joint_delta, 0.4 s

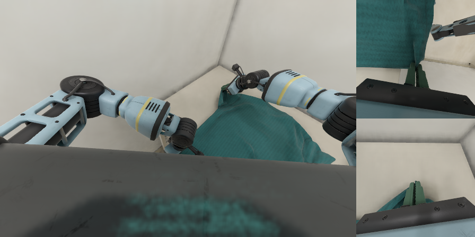R joints 93 36 -96 64 -91 31 -28, 697 -235 865, 54 35 -77, 74 -62 24, 3. L joints 94 11 -109 111 75 -84 -30, 293 29 822, -8 17 -98, -71 68 17, 5. Torso joints 467. Base. Camera 143 4 1371, 53 4 -85, 7 -100 0

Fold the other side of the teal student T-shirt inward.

R513511487524472504537503 L502493503496510491500502 B500500500
